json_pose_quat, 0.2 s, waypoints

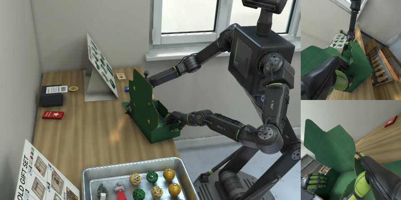R 527 -133 863, -30 94 -14, 95 30 0, 96, tips 14 -36 107, 27 143 97, 3 128 121, -18 145 97, -39 124 85. L 438 83 857, 47 -17 -87, -22 93 -30, 3, tips 11 -43 120, 20 -60 125, 3 -62 125, -13 -75 122, -29 -61 110. Base. Camera 806 1357 1791, -17 -85 -51, -98 19 2
{"right": {"position": [0.527, -0.133, 0.863], "rotation": [0.528, -0.445, -0.611, -0.388], "gripper": 0.096, "thumb": [0.014, -0.036, 0.107], "index": [0.027, 0.143, 0.097], "middle": [0.003, 0.128, 0.121], "ring": [-0.018, 0.145, 0.097], "little": [-0.039, 0.124, 0.085]}, "left": {"position": [0.438, 0.083, 0.857], "rotation": [0.226, -0.145, 0.955, -0.124], "gripper": 0.003, "thumb": [0.011, -0.043, 0.120], "index": [0.020, -0.060, 0.125], "middle": [0.003, -0.062, 0.125], "ring": [-0.013, -0.075, 0.122], "little": [-0.029, -0.061, 0.110]}, "base": [0.000, 0.000, 0.000]}

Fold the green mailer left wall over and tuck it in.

{"right": {"position": [0.527, -0.130, 0.861], "rotation": [0.531, -0.442, -0.611, -0.385], "thumb": [0.015, -0.035, 0.108], "middle": [0.004, 0.123, 0.123], "ring": [-0.018, 0.144, 0.098], "little": [-0.039, 0.124, 0.084]}, "left": {"position": [0.435, 0.088, 0.831], "rotation": [0.187, -0.155, 0.964, -0.106], "gripper": 0.000, "thumb": [0.018, -0.061, 0.112], "index": [0.020, -0.047, 0.121], "middle": [0.004, -0.054, 0.123], "ring": [-0.012, -0.075, 0.122], "little": [-0.026, -0.058, 0.110]}}
